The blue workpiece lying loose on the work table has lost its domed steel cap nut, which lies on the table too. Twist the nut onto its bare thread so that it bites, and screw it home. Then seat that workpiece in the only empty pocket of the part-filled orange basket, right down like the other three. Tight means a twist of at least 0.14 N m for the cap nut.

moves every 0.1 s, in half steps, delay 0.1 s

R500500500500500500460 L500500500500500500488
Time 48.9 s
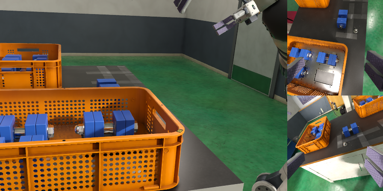C518 R576518534419542459478544587120e672520595 L505502431466583544590513543120e558503374

R486512494504500496460 L493512510
R462532483509498489460 L480532529503502500500
R442548475513498482500 L467550544506504497500
R429560470516498479500 L460560554507506496500
R426562467518498478460 L459564556509508498500
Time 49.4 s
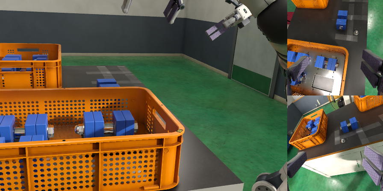C518 R563529528427557462481537591079e654515597 L497513441470583547591510540108e555505376

R425564466519498477463 L459568559508506500500
R425564466519498477500 L459566559508506500500e471522516
R424564467519498477500 L459566559507506499500
R424564467519498480500 L458566558509506498500
R425564466519498480500 L459566559510506499500
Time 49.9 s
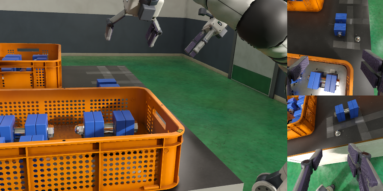C518 R544544520441576471485526596056e621509588 L487529455474581553593507536108e548507381

R425564466521498478500 L458568561510506499500
R424562467519498477500 L457566559510506499500
R424562467518498478500 L457564559508506500500
R424564467519498480500 L457566559508504500500
R424564467519498480500 L458566558508504500500
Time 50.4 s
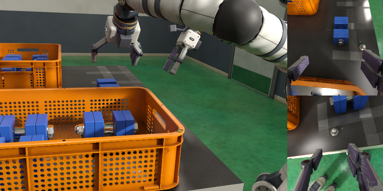C518 R522563510463592486486510599056e595511567 L475549473479577560595502530108e538508393

R425560469518498481500 L459564556508504500500
R435554470518498484500 L465556551506504500500
R444546475515498486500 L469548543506504500500
R462530483510500493500 L479530527
L491514511
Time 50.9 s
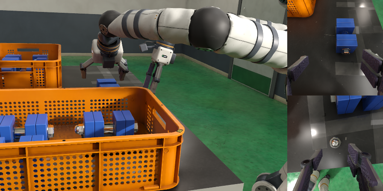C518 R508575504477597496485501599056e581519538 L467561483483575564596499527108e531514405

L498500504
hold
R497500500500500500492
R496512501
R493530501
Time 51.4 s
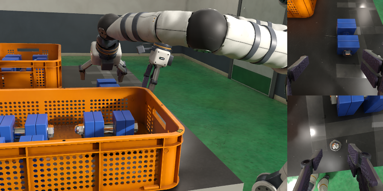C518 R507577504477597497486500599053e581520537 L467561484482574564596500527108e531514405

R491540502
R489542502
R490536501
R493528498
R497516500
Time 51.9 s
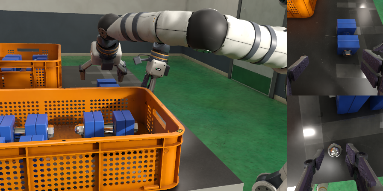C518 R505586504477597497485500599048e580526534 L467561484482574564596500527108e531514405

R499508499
hold
R500500500500500500460
R499500501500500500460
R499500501500500500460
